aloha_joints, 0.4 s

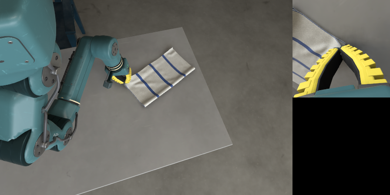R joints -59 -47 50 95 -15 -95 -15, 221 133 29, 25 -10 -96, -92 30 -26, 0. Torso joints 257. Camera 121 -228 817, 19 31 -93, 95 -30 10
[-1.021, -0.821, 0.864, 1.662, -0.265, -1.657, -0.258, 0.00, 0.257]

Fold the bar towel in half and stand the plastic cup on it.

[-1.095, -0.844, 0.815, 1.652, -0.350, -1.582, -0.186, 0.00, 0.257]
